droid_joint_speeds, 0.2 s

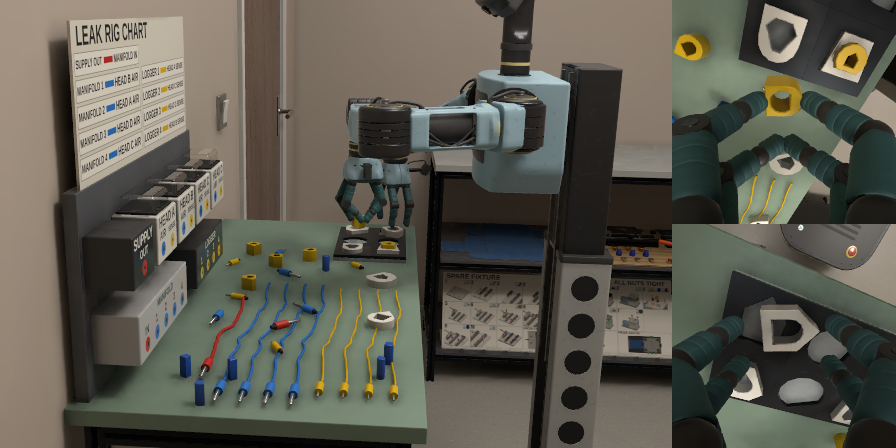R joints 50 49 -66 140 -112 103 151, 297 -135 60, 0 0 -100, -37 93 0, 60, tips 19 -37 131, 19 39 131, -19 39 131, -19 -38 131. L joints 90 32 -92 119 -91 89 -77, 365 58 106, -1 1 -100, -96 -29 0, 22, tips 19 19 131, 19 -19 131, -19 -6 126, -19 6 126. Torso joints 709. Base. Camera 307 1785 542, 6 -97 -25, -100 -7 2

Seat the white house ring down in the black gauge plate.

[-0.11, 0.02, -0.12, -0.07, -0.21, -0.13, -0.07, 0.55, 0.000, 0.022, 0.000, 0.000, -0.029, -0.003, 0.000, -0.029, -0.003, 0.000, 0.032, -0.002, 0.00, 0.00, 0.00, 0.00, 0.00, 0.00, 0.00, 0.94, 0.000, 0.000, 0.000, 0.000, 0.000, 0.000, 0.000, 0.000, 0.000, 0.000, 0.000, 0.000, 0.000, 0.000, 0.000, 0.00]
